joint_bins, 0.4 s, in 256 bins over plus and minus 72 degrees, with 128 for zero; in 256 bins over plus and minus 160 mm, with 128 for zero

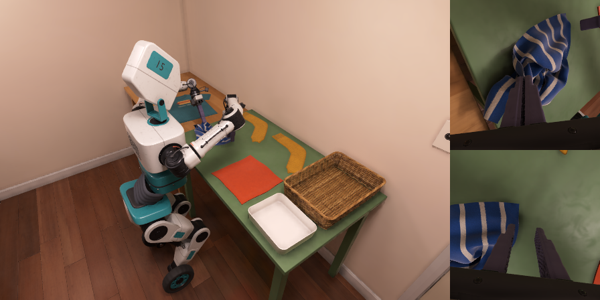R joints 112 1 -113 69 -60 76 65, 501 33 55, 0 4 -100, -8 -100 -4, 34. L joints 83 69 -77 93 -58 84 16, 450 274 71, -3 -59 -81, -13 -80 59, 2. Torso joints 231. Base. Camera -218 -1026 944, 43 67 -61, 84 -55 -2

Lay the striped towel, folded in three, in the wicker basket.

130 123 121 117 135 130 178 68 128 128 128 128 128 128 128 0 128 128 128 128
